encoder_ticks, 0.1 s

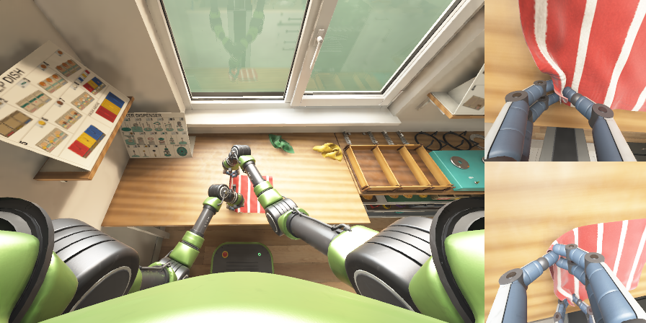R joints -26 22 67 -150 75 -68, 545 47 848, 0 -13 -99, -1 -99 13, 0, tips 0 -18 142, 12 -9 142, -12 -8 142. L joints -22 -10 96 -142 73 -75, 366 36 798, 0 1 -100, -1 -100 -1, 4, tips 0 4 146, 12 -18 148, -12 -15 148. Torso joints 717. Base. Head 0 58. Camera 102 1 1709, 53 0 -85, 0 -100 0
1751,2295,2810,337,2899,1275,0,0,-18,142,12,-9,142,-12,-8,142,1795,1930,3146,433,2880,1191,4,0,4,146,12,-18,148,-12,-15,148,717,0,0,2048,2047,2708

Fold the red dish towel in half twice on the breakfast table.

1751,2295,2810,337,2899,1275,0,0,1,133,12,-22,134,-12,-21,134,1795,1930,3142,435,2877,1188,0,0,2,145,12,-11,147,-12,-11,147,717,0,0,2048,2047,2708
